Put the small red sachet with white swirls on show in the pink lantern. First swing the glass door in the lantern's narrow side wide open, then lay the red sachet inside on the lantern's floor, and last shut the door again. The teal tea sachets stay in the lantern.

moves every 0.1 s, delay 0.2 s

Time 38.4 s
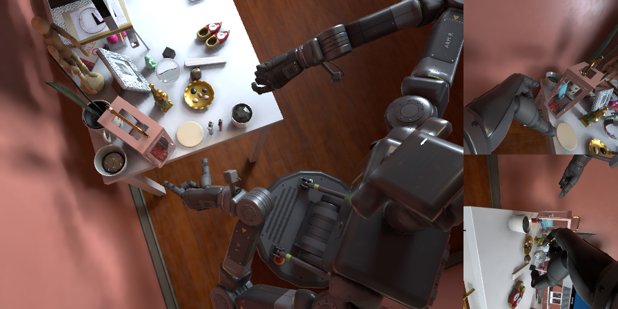C578 R522718354443571542440499420039t515510615i515584616m506543574r490540566l479539559e635672378 L471715282459557571586500551072t515512623i515395624m506456574r490460566l479461559e502738202

hold
hold
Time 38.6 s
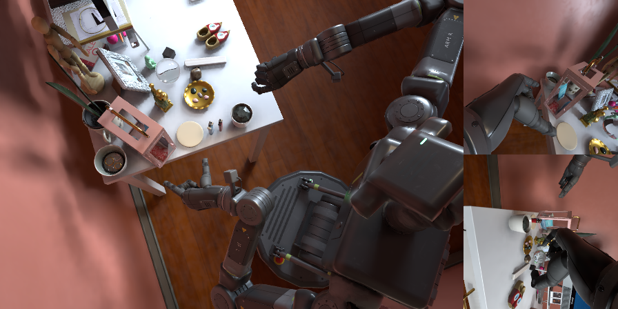C578 R522718355443571542440499420039t515510615i515584616m506543574r490540566l479539559e635672378 L471715282458557571586500551072t515512623i515395624m506456574r490460566l479461559e502738202

L499500498
hold
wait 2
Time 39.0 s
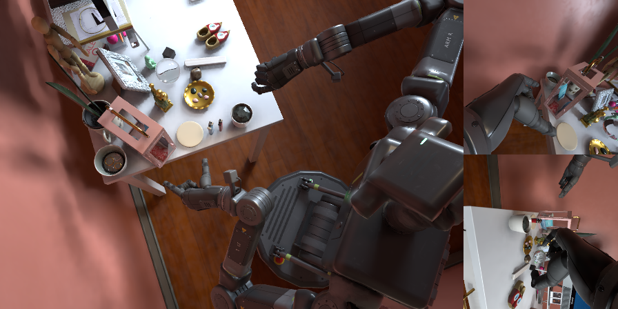C578 R522718354443571542440499420039t515510615i515584616m506543574r490540566l479539559e635672378 L470715282458557571586500551072t515512623i515395624m506456574r490460566l479461559e502738202

hold
hold
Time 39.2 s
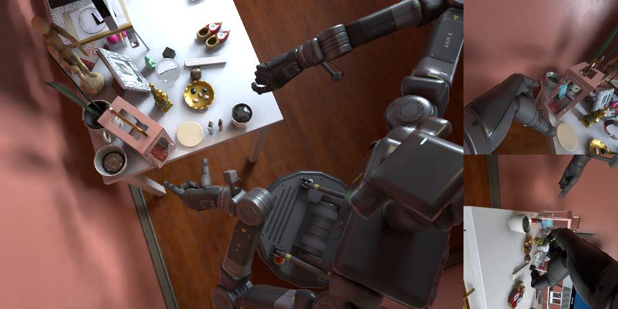C578 R522718354443571542440499420039t515510615i515584616m506543574r490540566l479539559e635672378 L470715282458557571586500551072t515512623i515395624m506456574r490460566l479461559e502738202

hold
hold
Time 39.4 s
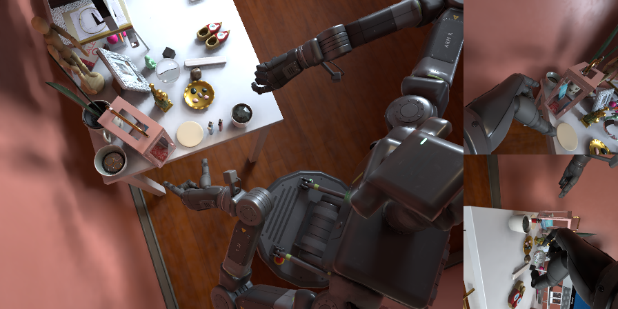C578 R522718354443571542440499420039t515510615i515584616m506543574r490540566l479539559e635672378 L470715282458557571586500551072t515512623i515395624m506456574r490460566l479461559e502738202

hold
hold
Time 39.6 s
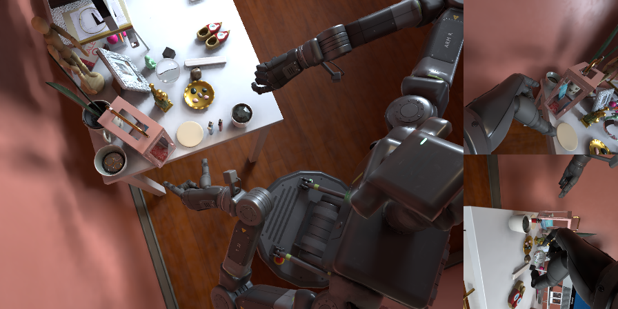C578 R522718354443571542440499420039t515510615i515584616m506543574r490540566l479539559e635672378 L470715282458557571586500551072t515512623i515395624m506456574r490460566l479461559e502738202

hold
hold
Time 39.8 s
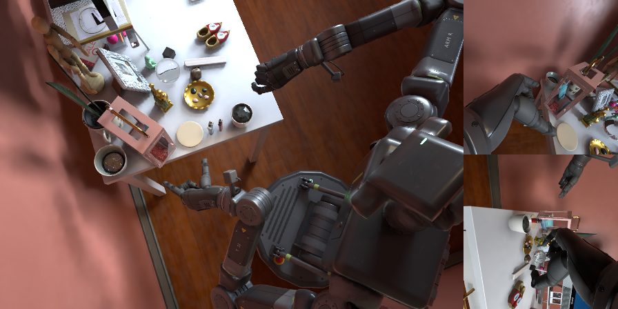C578 R522718354443571542440499420039t515510615i515584616m506543574r490540566l479539559e635672378 L470715282458557571586500551072t515512623i515395624m506456574r490460566l479461559e502738202

done
